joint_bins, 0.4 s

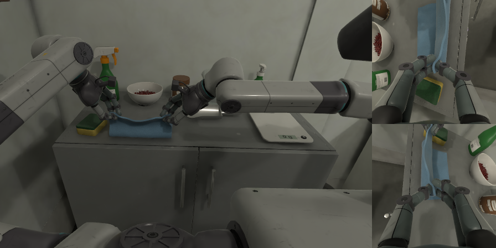R joints 126 4 -93 93 76 -45 88, 672 274 884, 32 66 -68, 90 0 43, 0, tips 0 -8 146, 12 4 147, -12 5 148. L joints 86 82 -39 110 103 -81 23, 670 437 886, 38 -37 -85, -91 1 -41, 0, tips 0 7 146, 12 -5 147, -12 -4 148. Torso joints 49. Camera 54 241 1217, 86 -4 -50, -2 -100 5

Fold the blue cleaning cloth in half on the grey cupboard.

112 109 148 67 187 108 70 0 128 128 128 128 128 128 128 128 128 146 78 119 78 106 88 127 0 128 128 128 128 128 128 128 128 128 128
